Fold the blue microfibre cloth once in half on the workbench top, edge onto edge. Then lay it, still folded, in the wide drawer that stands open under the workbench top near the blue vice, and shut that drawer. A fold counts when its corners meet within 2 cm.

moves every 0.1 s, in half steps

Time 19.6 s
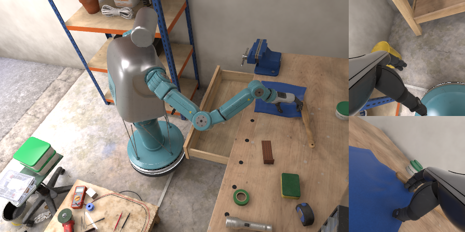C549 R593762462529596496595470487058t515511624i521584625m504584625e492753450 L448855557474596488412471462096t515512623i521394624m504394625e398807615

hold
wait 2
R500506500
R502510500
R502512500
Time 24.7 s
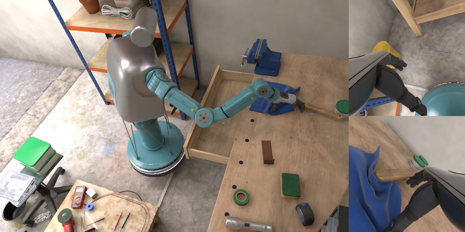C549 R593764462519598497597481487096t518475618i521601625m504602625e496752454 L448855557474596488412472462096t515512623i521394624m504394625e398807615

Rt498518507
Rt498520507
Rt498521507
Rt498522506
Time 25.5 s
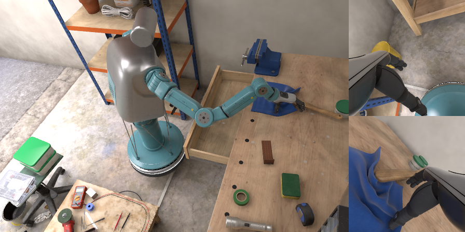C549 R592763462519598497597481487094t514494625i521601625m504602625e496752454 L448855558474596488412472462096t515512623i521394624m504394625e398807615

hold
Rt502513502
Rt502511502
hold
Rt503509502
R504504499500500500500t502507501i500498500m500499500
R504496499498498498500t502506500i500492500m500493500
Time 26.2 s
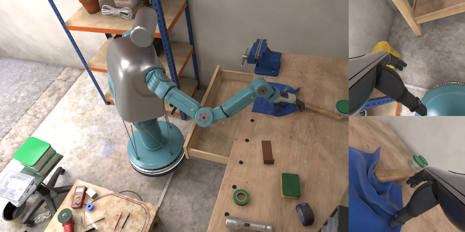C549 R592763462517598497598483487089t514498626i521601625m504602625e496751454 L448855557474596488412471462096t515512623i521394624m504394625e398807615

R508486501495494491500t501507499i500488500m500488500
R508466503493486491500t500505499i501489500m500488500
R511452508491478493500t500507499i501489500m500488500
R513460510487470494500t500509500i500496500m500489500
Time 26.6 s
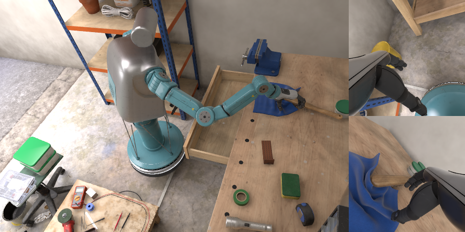C549 R594758462521598495597478494069t515505625i521588626m504589625e497749454 L448855557474596489412471462096t515512623i521394624m504394625e398807615

R513476510485468494500t500503500i500496500m500495500
R515490510487468494500t500503500i500496500m500497500
R514498512487466494500t500500499i500499500
R514502514486466496500t501513499i500492499m500494499
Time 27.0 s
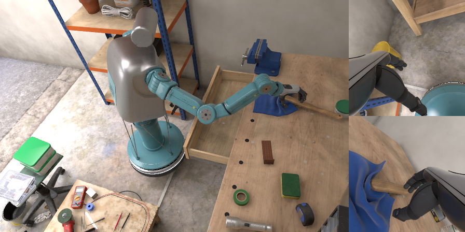C549 R597754465528596491594475523055t515512625i521581626m504581626e499747456 L448855557474596488412471462096t515512623i521394624m504394625e398807615

R514504512485466496500t500502500i500499500m500499500
R515504510485466494500
R515502510487468494500
R514502512487468494500
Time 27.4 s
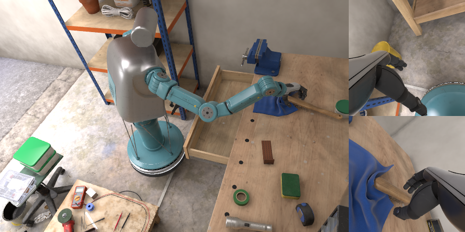C549 R600754467534593488584475548051t515514625i521580626m504580625e501746458 L448855557474596489412471462096t515512623i521394624m504394625e398807615

R514504512485466496500
R513504510485466496500
R513504510486468496500
R511502510488472496500
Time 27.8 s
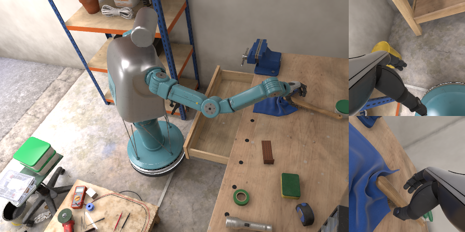C549 R604755469540591488569479569052t515514625i521580626m504580625e505743463 L448855557474596489412471462096t515512623i521394624m504394625e398807615

R509502507490478496500
R506502503494488497500
hold
hold
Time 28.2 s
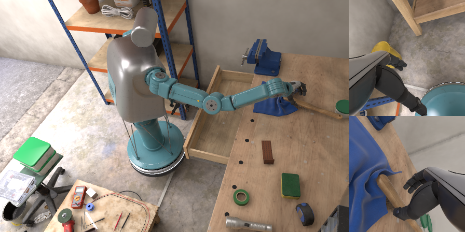C549 R605755470543589488561481577052t515514625i521580626m504580625e506740465 L448855557474596488412471462096t515512623i521394624m504394625e398807615

hold
hold
hold
R500498500
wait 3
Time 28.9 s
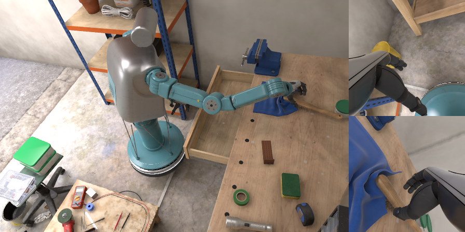C549 R605755470543589488561481577052t515514625i521580626m504580625e506740465 L448855557474596488412471462096t515512623i521394624m504394625e398807615

R503514496
R505528493
R507534493500498500500
R507528495
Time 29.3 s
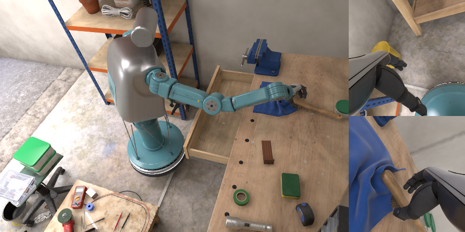C549 R606760469543589488561481577052t515514625i521580626m504580625e506741466 L448855557474596488412471462096t515512623i521394624m504394625e398807615

R505518497
hold
hold
hold
Rt500504500i500495500m500495500
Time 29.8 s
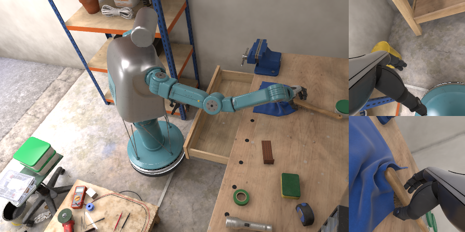C549 R606761469543589488561481577051t515514625i521580626m504580625e507742466 L448855557474596488412471462096t515512623i521394624m504394625e398807615

hold
Rt500504500i500495500m500495500
Rt500504500i500494500m500495500
Rt500504500i500494500m500495500
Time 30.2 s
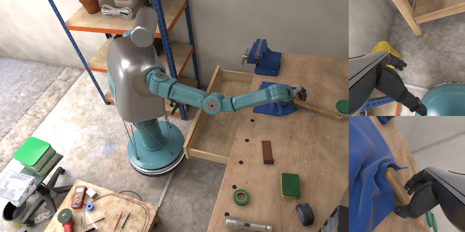C549 R606761469543589488561481577039t515519625i521572626m504573626e507742466 L448855557474596488412471462096t515512623i521394624m504394625e398807615

Rt500504500i500494500m500495500
Rt500505500i500494500m500500499
Rt500505500i500494500m500501500
Rt500505500i500499500m500502500
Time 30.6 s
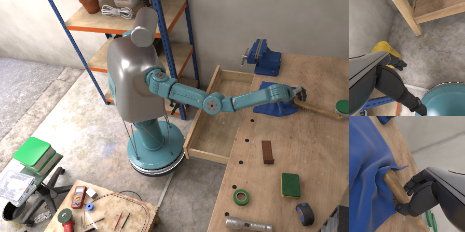C549 R606761469543589488561481577030t515524625i521567626m504572625e507742466 L448855557474596488412471462096t515512623i521394624m504394625e398807615

Rt500502500
Rt500510498i499492498m500497499
Rt501520494i499484495m500493498
Rt502528490i499479493m500490497
Rm500493498
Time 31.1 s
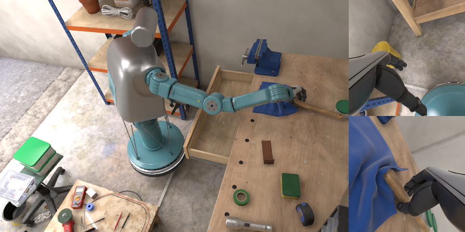C549 R606761469543589488561481577024t514528624i521566625m504569624e507742466 L448855557474596488412471462096t515512623i521394624m504394625e398807615

Rt504526491i499479493m500492498
hold
hold
hold
R500498498500502500500
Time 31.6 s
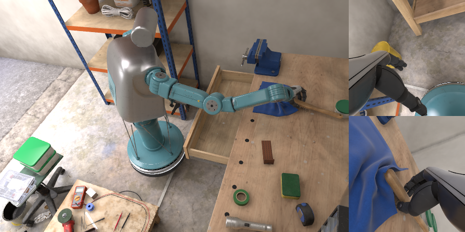C549 R606761469543589488561481577024t514529624i521565626m504568625e507742466 L448855557474596488412471462096t515512623i521394624m504394625e398807615

R501486494500510500500
R502476490498518500500
R504478486500528500500t503527490i499478492m501491497
R505488483500534500500
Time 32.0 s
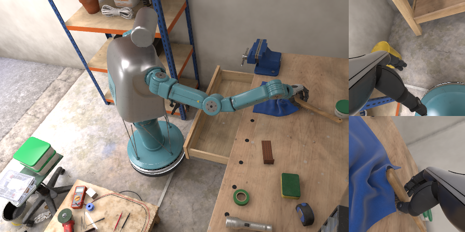C549 R607758466541589481572481566023t514529624i521565626m504568625e506742465 L448855557474596488412471462096t515512623i521394624m504394625e398807615

R505496481500536500500
R505498481500538500500
R507498481500538498500
R507500481500538498500
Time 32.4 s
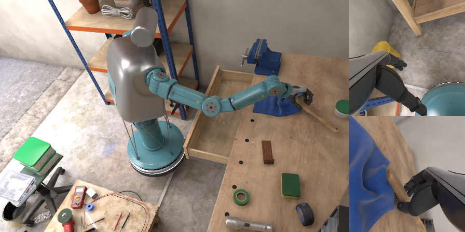C549 R608758462535589472586481547023t514529624i521565626m504568625e505744464 L448855557474596488412471462096t515512623i521394624m504394625e398807615

R505500481500538500500
R505500481500538502500
R507500481498538500500
R507500481498538500500
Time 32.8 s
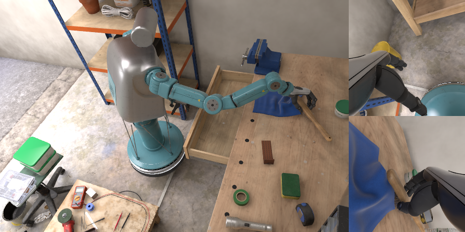C549 R609758457525589463596481518023t514529624i521565626m504568625e507743466 L448855557474596489412471462096t515512623i521394624m504394625e398807615

R505500479500538500500
R507500481500536500500
R504506485498530500500
R504510488498522500500
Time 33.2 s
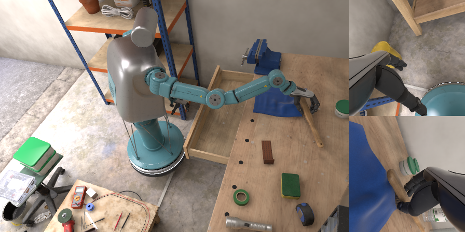C549 R610759453515589458598481495023t514529624i521565626m504568625e510741472 L448855557474596488412471462096t515512623i521394624m504394625e398807615

R501508492498512500500
hold
R500498500
hold
hold
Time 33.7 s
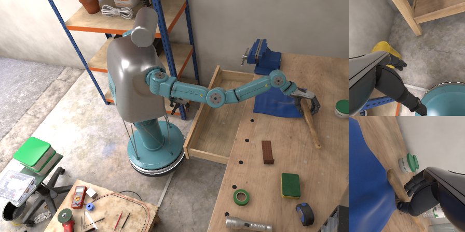C549 R610759452513589457598481491023t514529624i521565626m504568625e510740474 L448855557474596488412471462096t515512623i521394624m504394625e398807615

R500504500
R500508500
R500508500
R500504500
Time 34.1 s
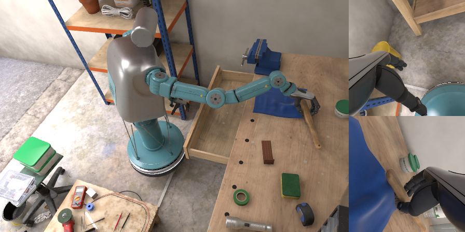C549 R610761452514589457598481492023t514529624i521565626m504568625e510741473 L448855557474596488412471462096t515512623i521394624m504394625e398807615

R500504500t505527490
hold
hold
hold
R500500500502500500500t502514496i499489497m500496499
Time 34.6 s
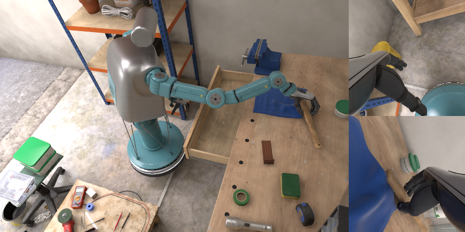C549 R610761452514589457598481492023t514529624i521565626m504568625e510741473 L448855557474596488412471462096t515512623i521394624m504394625e398807615

Rt499500500i500499500m500499500
Rt500499500i500501500m500501500
Rt500499500i500501500m500502500
Rt500499500i500502500m500502500
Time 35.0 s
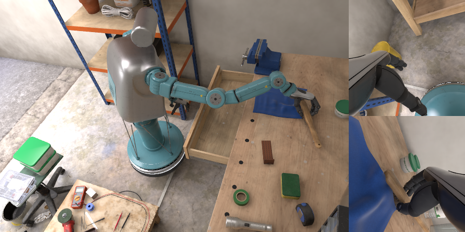C549 R610761452513589457598481491028t514526624i522567626m504570625e510741473 L448855557474596488412471462096t515512623i521394624m504394625e398807615

Rt500498500i500502500m500503500
Rt501491500i500510499m500508500
Rt501490500m500508500
Rt501493500m500504500
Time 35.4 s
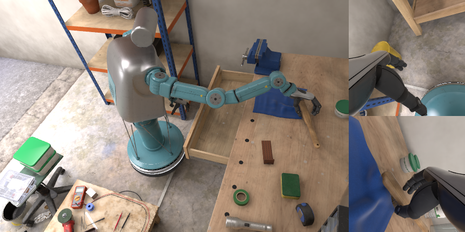C549 R610761452513589457598481491045t515517624i522576625m504578625e510741474 L448855557474596488412471462096t515512623i521394624m504394625e398807615

hold
hold
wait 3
R500490500
R500470500
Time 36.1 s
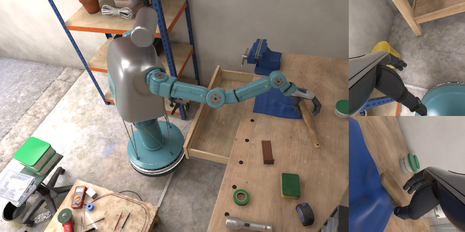C549 R610760452513589457598481491047t515516624i522578625m504577625e510740474 L448855557474596488412471462096t515512623i521394624m504394625e398807615

R489456508506502501500
R468456523516504501500
R447470538526506502500e480518460
R434492548532508503500
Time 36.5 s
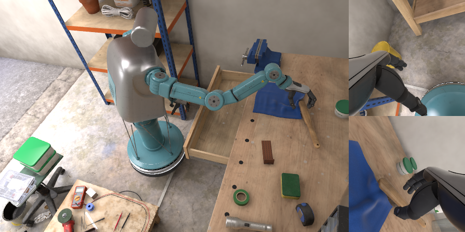C549 R602752458512594469598483486047t515516624i522578625m504577625e509740470 L448855557474596488412471462096t515512623i521394624m504394625e398807615

R427506553536508504500
R424510555540508504500
R432508548536508504500
R448508536528506504500
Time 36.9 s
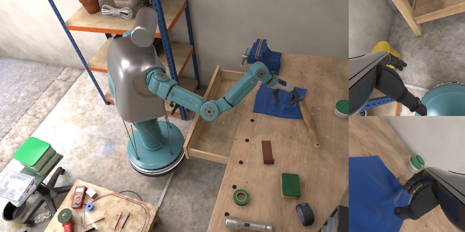C549 R588754470510599493597489477047t515516624i522578625m504577625e502748461 L448855557474596488412471462096t515512623i521394624m504394625e398807615

R468506523518504503500
R486504510
hold
hold
hold
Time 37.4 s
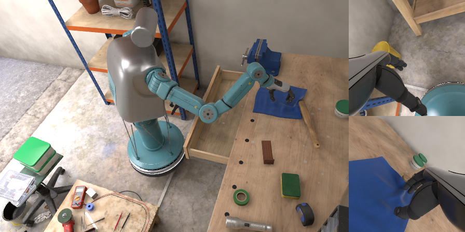C549 R585754472509600498596491475047t515516624i522578625m504577625e501750459 L448855557474596488412471462096t515512623i521394624m504394625e398807615

hold
hold
R500500502
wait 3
Rt500517500i499515500m500516500
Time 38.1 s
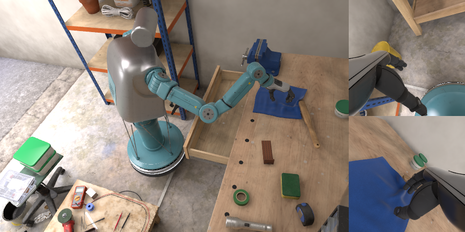C549 R585754472509600498597491475047t515517624i522578625m504578625e501750459 L448855557474596488412471462096t515512623i521394624m504394625e398807615

Rt500520500i499514500m500521501
Rt500517500i501521498m500521500
Ri502521496m500521498
Ri503520494m500521496
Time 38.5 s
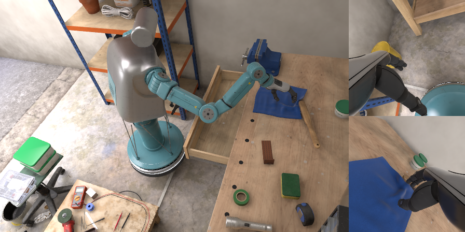C549 R585754472509600498597491475056t515536625i522606623m504608625e501750459 L448855557474596488412471462096t515512623i521394624m504394625e398807615

Ri503520492m500521494
Ri502519490m500521492
Ri502517490m500520490
Ri501513490m500516491
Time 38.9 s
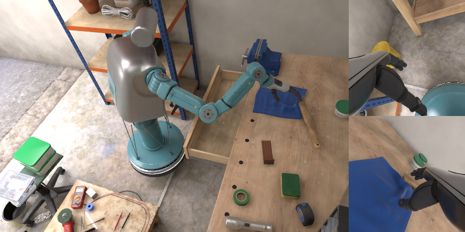C549 R585754472509600498597491475081t515536624i525630611m504635614e501750459 L448855557474596488412471462096t515512623i521394624m504394625e398807615

Ri501510491m500511494
Ri501507493m500508496
Ri501507493m500506496
R502502500i501507493m500507495
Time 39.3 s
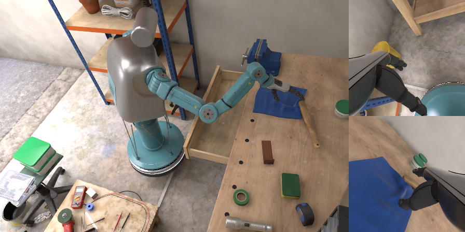C549 R585754472509600498596491475090t515536625i526637605m504646608e501750459 L448855557474596488412471462096t515512623i521394624m504394625e398807615

R506510503498506500500i500507493m500506495
R510518504494514499500t500502499i500506493m500505496
R512526504490518496500t500501499i500504494m500504497
R511530506491518494500t500499500
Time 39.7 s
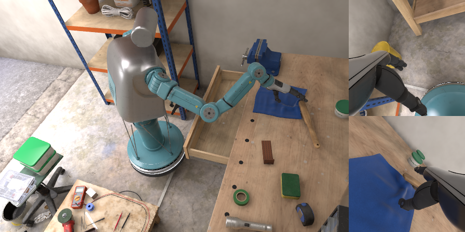C549 R587759473510599493593488466096t515537624i526642599m504654602e502752461 L448855557474596488412471462096t515512623i521394624m504394625e398807615

R507532505494512497500i501504495
R504528501498506500500t500498501
R500518498t500497501m500500499
R500506500t500496501i500501498
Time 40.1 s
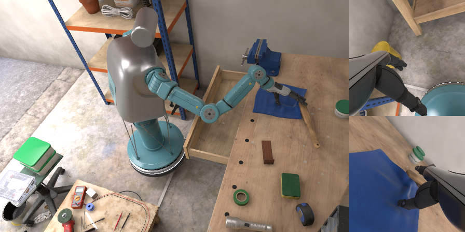C549 R588763473510599491592487463096t515534625i527644596m504653602e501754462 L448855557474596488412471462096t515512623i521394624m504394625e398807615

Rt500496502m501500500
Rt500495501
R500502500t500495501i500503496
R500506500t500494501m500499500
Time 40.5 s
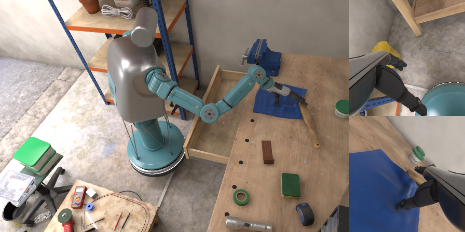C549 R588764473510599491592487463096t515528627i527643598m505654602e501754462 L448855557474596488412471462096t515512623i521394624m504394625e398807615

R500510500t500494501
R500514500t499495501
R500518500t498497501i500502498
R500524500t498498500
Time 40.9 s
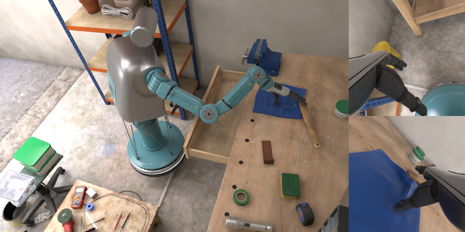C549 R588764473511599491592486463096t514527628i527645596m505653602e501755462 L448855558474596488412471462096t515512623i521394624m504394625e398807615

R500528498t499500499i500500499
R500530498t499500499i500498501
R502530498498500502500t499498500
R502530498t499495501i500500501
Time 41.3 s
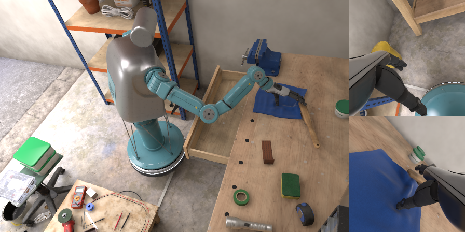C549 R587764473511599491592486463096t514529627i526643596m505653602e501755462 L448855558474596488412472462096t515512623i521394624m504394625e398807615

R503532496
R503532496t499496500
Rt499498499
Ri500500499
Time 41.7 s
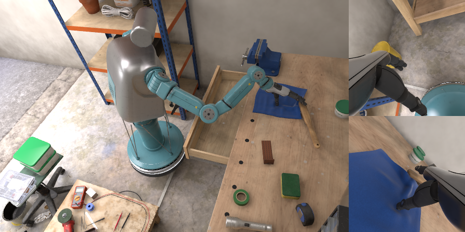C549 R587764473511599491592486463096t514528627i526644597m505653602e501755462 L448855558474596488412471462096t515512623i521394624m504394625e398807615

Rt499496500
Rt500494501i500501498
R496532499i501503496
R489532502t499495500
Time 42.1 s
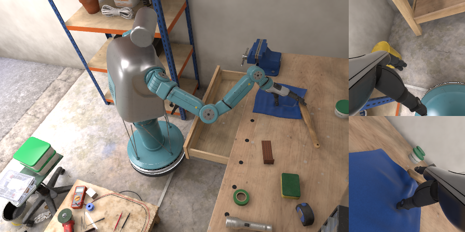C549 R587764474511599491592486463096t514531627i527643598m505653602e500755462 L448855558474596488412472462096t515512623i521394624m504394625e398807615

R489532502499500506500t499496500
R494532501502500511500
R496530501502500512500
R498530500502500512500t499491501
